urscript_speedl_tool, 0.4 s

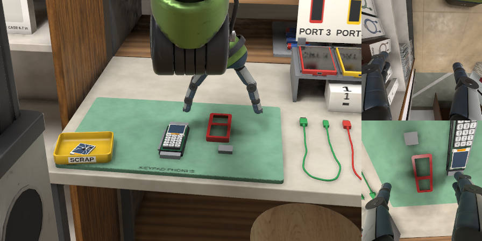R 83 502 1005, 0 100 0, -99 0 14, 126, tips 0 -74 146, 12 72 147, -12 72 147. L -709 485 1047, 0 100 0, -21 0 -98, 126, tips 0 75 145, 12 -74 147, -12 -74 147. Camera 570, 0 47 88, 100 1 0

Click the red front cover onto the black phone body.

speedl(in_tool([-0.001, 0.002, 0.013, 0.00, 0.00, 0.00]), a=5) # right
rq_move(41) # right
set_thumb([0.000, 0.033, -0.002]) # right
set_index([0.000, -0.035, -0.001]) # right
set_middle([0.000, -0.035, -0.001]) # right
speedl(in_tool([0.000, 0.000, 0.000, 0.00, 0.00, 0.00]), a=5) # left
rq_move(0) # left
set_thumb([0.000, 0.000, 0.000]) # left
set_index([0.000, 0.000, 0.000]) # left
set_middle([0.000, 0.000, 0.000]) # left
